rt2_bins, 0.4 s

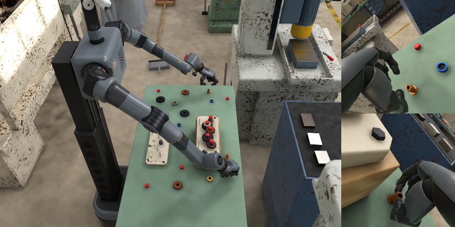R 668 -263 16, 0 0 -100, 87 50 0, 3, tips 17 31 108, 25 57 110, 6 44 75, -13 40 66. L 567 387 66, 0 1 -100, -99 -16 0, 18, tips 17 -22 107, 26 -70 109, 6 -44 75, -13 -40 67. Base. Camera 528 -1193 1358, -10 71 -70, 99 9 -5

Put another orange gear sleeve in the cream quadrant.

0 126 127 146 128 128 128 255 129 134 125 129 123 124 128 128 126 128 128 126 128 128 128 128 128 128 207 128 128 128 128 128 128 128 128 128 128 128 128 128 128 128
